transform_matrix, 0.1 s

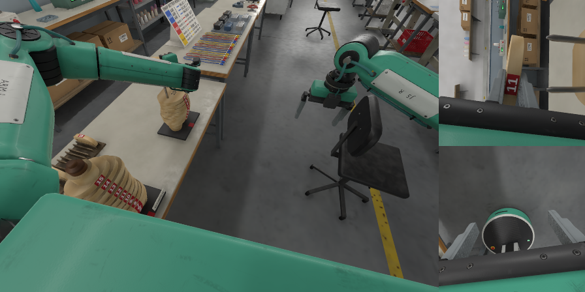R 611 -209 1054, 0 0 -100, -9 -100 0, 110. L 736 403 1101, 54 82 -17, -14 -11 -98, 20. Base. Camera 129 17 1455, 59 13 -80, 22 -98 0
right matrix: 0.996 -0.085 -0.003 0.611 -0.085 -0.996 0.004 -0.209 -0.003 -0.003 -1.000 1.054; gripper: 0.110
left matrix: 0.826 -0.143 0.545 0.736 -0.560 -0.106 0.822 0.403 -0.060 -0.984 -0.167 1.101; gripper: 0.020
base: 0.000 0.000 0.000

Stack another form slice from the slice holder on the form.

right matrix: 0.996 -0.085 -0.003 0.611 -0.085 -0.996 0.005 -0.210 -0.003 -0.005 -1.000 1.054
left matrix: 0.872 -0.050 0.488 0.753 -0.489 -0.031 0.872 0.364 -0.029 -0.998 -0.051 1.089; gripper: 0.000
